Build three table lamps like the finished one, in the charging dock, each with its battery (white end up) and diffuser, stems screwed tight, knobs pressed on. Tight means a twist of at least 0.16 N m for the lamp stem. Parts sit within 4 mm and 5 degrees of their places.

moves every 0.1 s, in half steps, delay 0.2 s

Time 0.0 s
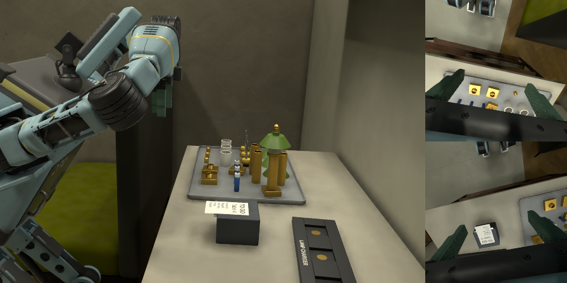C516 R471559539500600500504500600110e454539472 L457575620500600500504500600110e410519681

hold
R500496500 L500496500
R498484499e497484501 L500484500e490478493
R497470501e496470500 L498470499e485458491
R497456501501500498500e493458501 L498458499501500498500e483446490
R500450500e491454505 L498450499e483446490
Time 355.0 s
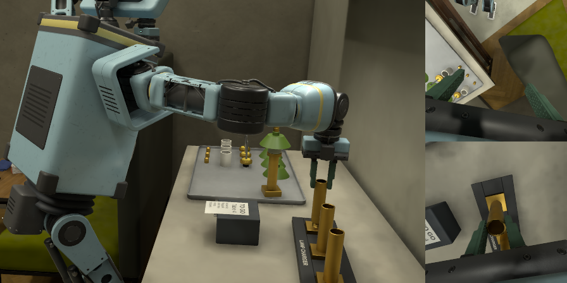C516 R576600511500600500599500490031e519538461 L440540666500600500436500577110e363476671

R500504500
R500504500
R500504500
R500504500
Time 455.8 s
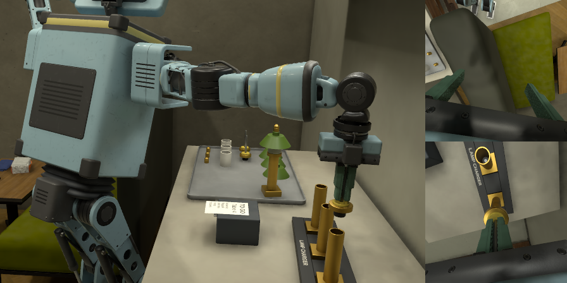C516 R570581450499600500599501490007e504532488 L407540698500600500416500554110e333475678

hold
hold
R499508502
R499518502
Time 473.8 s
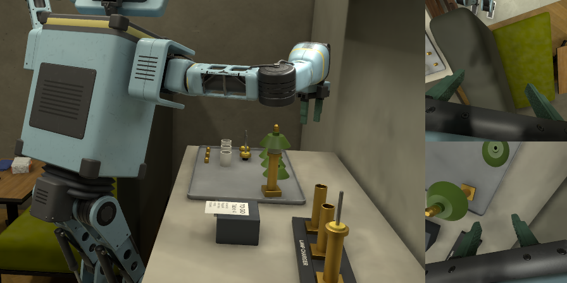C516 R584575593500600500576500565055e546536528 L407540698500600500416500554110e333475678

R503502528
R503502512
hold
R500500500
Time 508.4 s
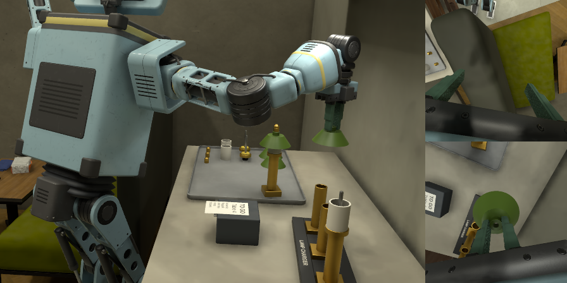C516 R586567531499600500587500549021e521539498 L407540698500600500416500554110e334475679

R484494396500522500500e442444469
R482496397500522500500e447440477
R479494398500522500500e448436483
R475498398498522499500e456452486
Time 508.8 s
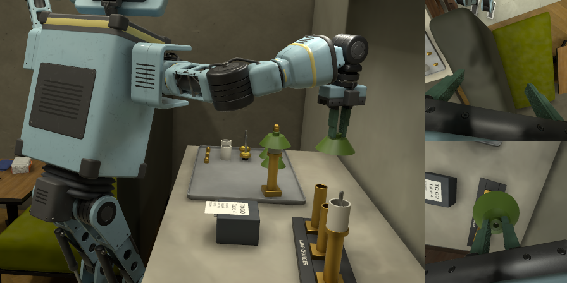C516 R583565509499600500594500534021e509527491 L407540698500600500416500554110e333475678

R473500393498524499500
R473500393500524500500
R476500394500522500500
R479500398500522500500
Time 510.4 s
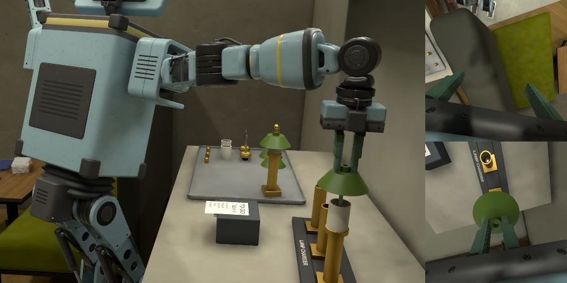C516 R570565449500600500599500490021e505521490 L407540698500600500416500554110e333475678

R503512499
R503522499
R500526500500502500500e498520495
R500526500
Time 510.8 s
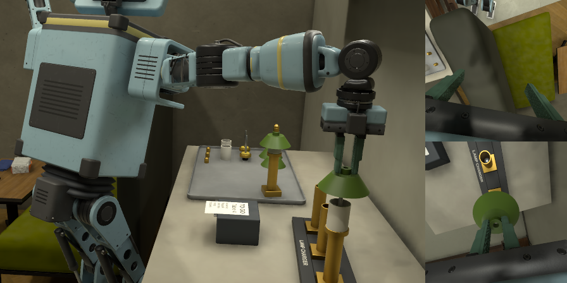C516 R570567449500600500599500490021e505522490 L407540698500600500416500554110e333475678

R500522500
R498516499
R498512499
hold
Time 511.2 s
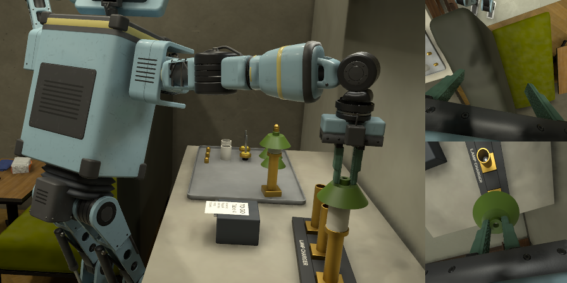C516 R570572449500600500599500489021e505525489 L407540698500600500416500554110e333475678

R500502500
hold
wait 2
R497500501
R497502503
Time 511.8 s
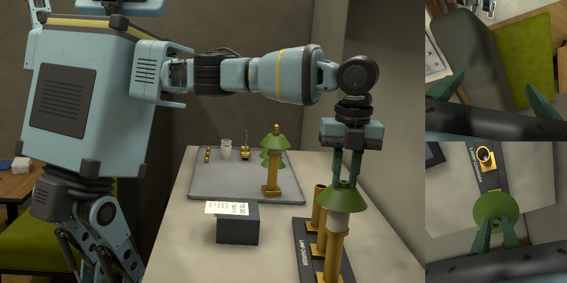C516 R570573449500600500599500489021e504526489 L407540698500600500416500554110e333475678

hold
R498504499
R498504499
R500506500
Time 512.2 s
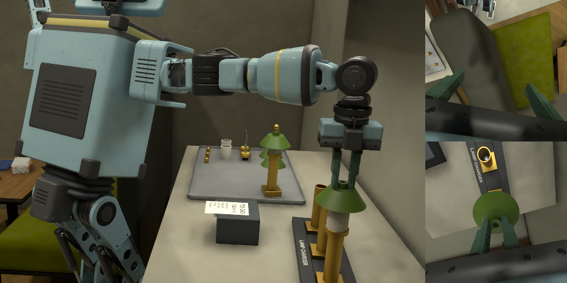C516 R570574449500600500599500489021e503526488 L407540698500600500416500554110e333475678

R500506500
R500504500
R500504500
R502504501
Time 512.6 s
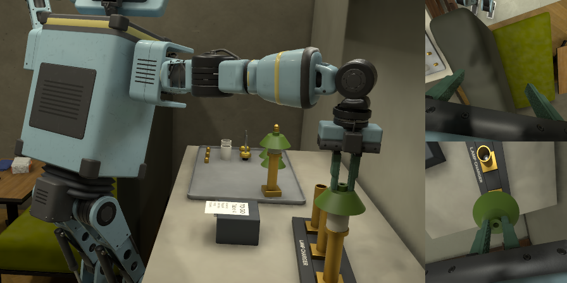C516 R569575449500600500599500489021e503526488 L407540698500600500416500554110e333475678

R500504500
R500504500
R500504500
R500506500
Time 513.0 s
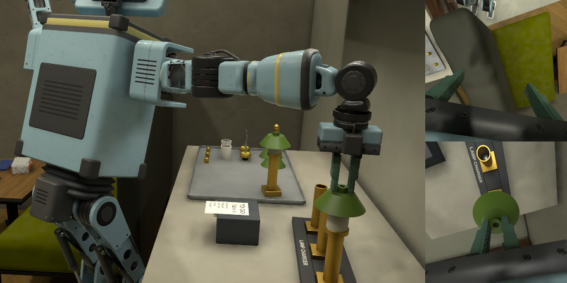C516 R569576449500600500599500489021e503527488 L407540698500600500416500554110e333475678

R500506500
R500504500
R500504500
R500504500
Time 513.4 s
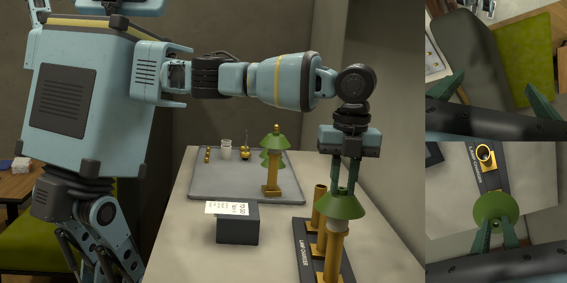C516 R570577449500600500599500489021e503528488 L407540698500600500416500554110e333475678

R500504500
R500504500
R500504500
R500504500
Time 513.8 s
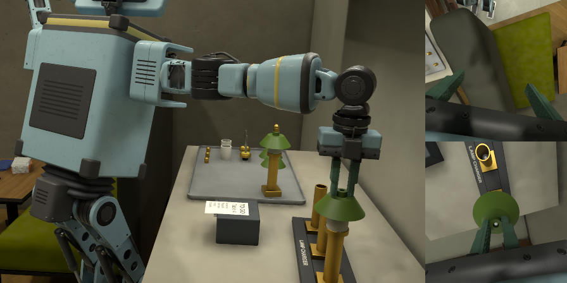C516 R570578449500600500599500489021e503528488 L407540698500600500416500554110e333475678

R500504500
R500504500
R499504502
R499506502
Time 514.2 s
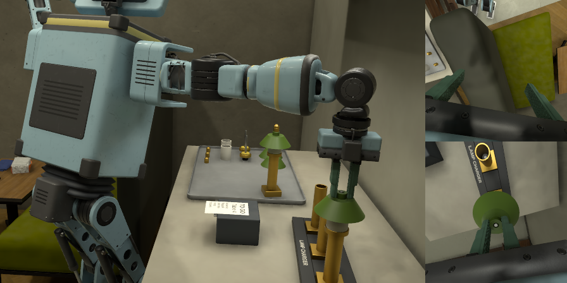C516 R570579449500600500599500489021e503528488 L407540698500600500416500554110e333475678

R498506499
hold
R501504498
R500506500
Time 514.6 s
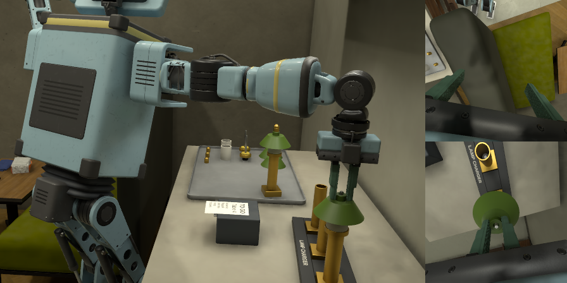C516 R569580449500600500599500489021e502529488 L407540698500600500416500554110e333475678

R502506501
R500506500
R500506500
R500500500
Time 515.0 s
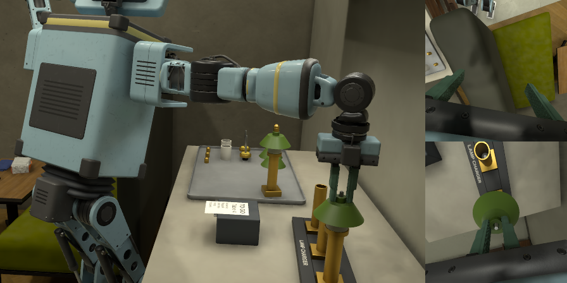C516 R570581449500600500599500489021e503529488 L407540698500600500416500554110e333475678

hold
hold
R500500500
hold
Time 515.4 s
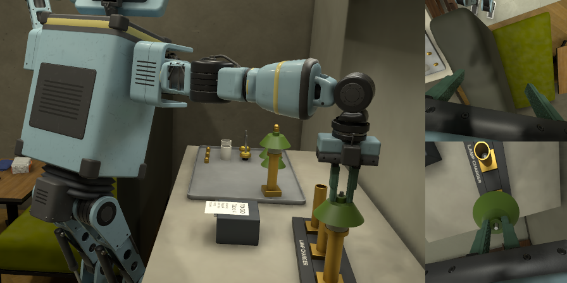C516 R570581449500600500599500489021e503529488 L407540698500600500416500554110e333475678

hold
R500500500500500500514
R500500500500500500512
hold
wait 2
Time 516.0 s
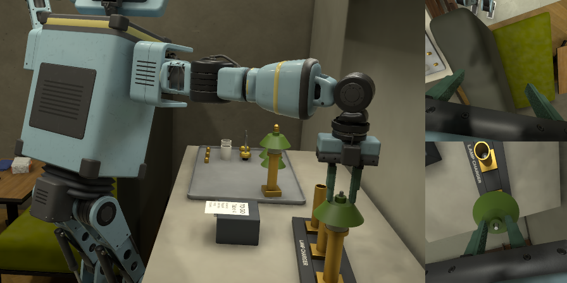C516 R570581449500600500599500489033e503529488 L407540698500600500416500554110e333475678

hold
R500496500
R500490500
R500482500
R498478499
R498478499
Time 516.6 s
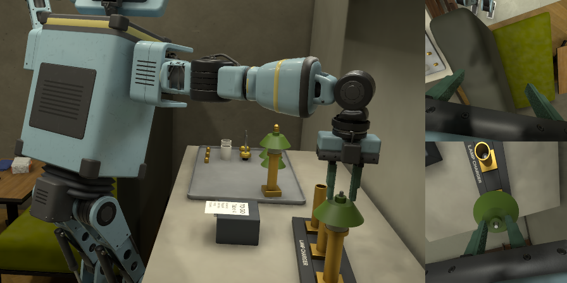C516 R570579449500600500599500489033e503528488 L407540698500600500416500554110e333475678

R499480497
R501484498
R500488500
hold
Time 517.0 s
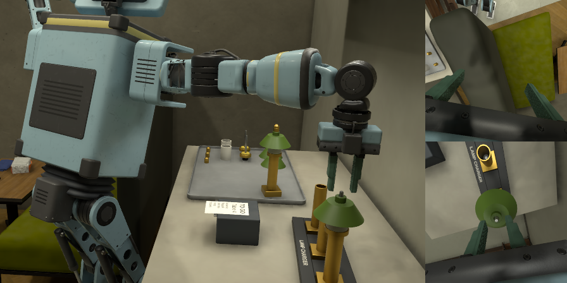C516 R569575449500600500599500489033e503526488 L407540698500600500416500554110e333475678

hold
hold
R503500512502498501500
R504500529502494501500
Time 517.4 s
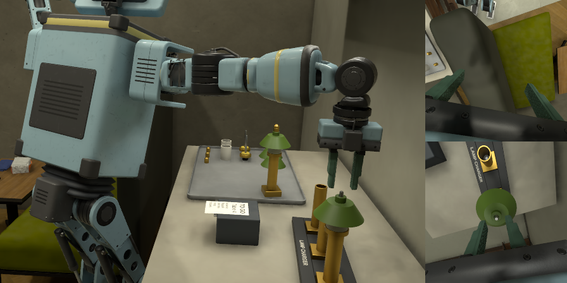C516 R569574449500600500599500489033e503526488 L407540698500600500416500554110e333475678

R506498545500492500500
R508496559500490500500
R511496576500488500500
R514498588500486500500e483500494
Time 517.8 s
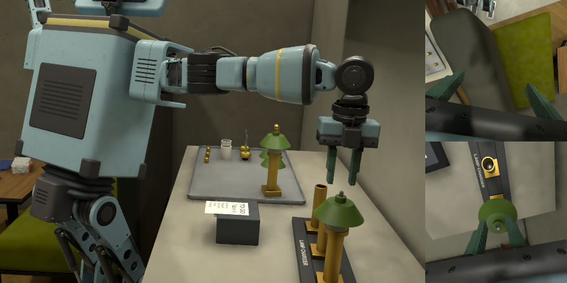C516 R571574458500600500600500494033e500525487 L407540698500600500416500554110e333475678

R514498599500484500500
R516496604500482500500
R517496605502482501500
R517498605502484501500e517502506
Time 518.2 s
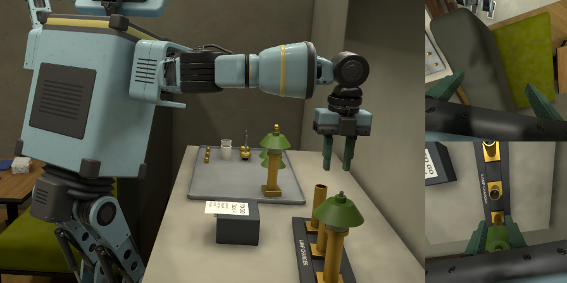C516 R574573478500600499600500506033e497523486 L407540698500600500416500554110e333475678

R517498605502484501500
R516498604502482501503
R515498606502482501500e532502513
R514498603500484500496
